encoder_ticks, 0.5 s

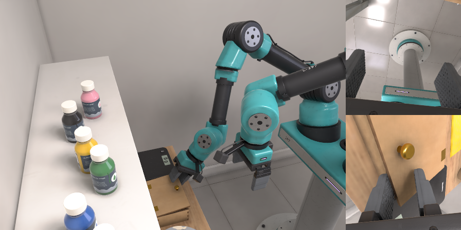R joints -11 52 110 -126 29 37, 717 -42 85, 60 -1 -80, 80 -2 60, 30. L joints -16 26 101 -22 61 28, 592 198 314, 0 0 -100, 0 -100 0, 94. Camera 947 686 898, -24 -79 -57, -95 30 -2
1925,2645,3297,612,2374,2474,30,1864,2342,3201,1796,2738,2372,94

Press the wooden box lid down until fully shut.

1936,2661,3313,553,2392,2530,30,1864,2342,3200,1796,2738,2372,94
